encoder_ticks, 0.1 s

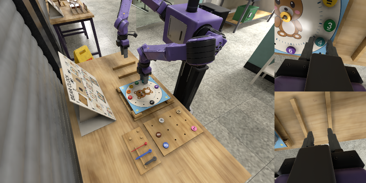R joints 130 28 48 109 99 74 -149, 459 -107 134, 0 0 -100, 17 -99 0, 40. L joints 114 39 55 124 -63 -76 109, 390 122 54, 0 0 -100, 17 -99 0, 37. Torso joints 729. Base. Camera 636 738 646, -21 -65 -73, -95 32 -2
3529,2361,2597,3288,3180,2889,349,40,3344,2492,2673,3456,1328,1186,3284,37,729,0,0,2048

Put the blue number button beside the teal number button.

3529,2360,2598,3288,3180,2889,349,40,3381,2542,2685,3473,1376,1141,3243,37,729,0,0,2048
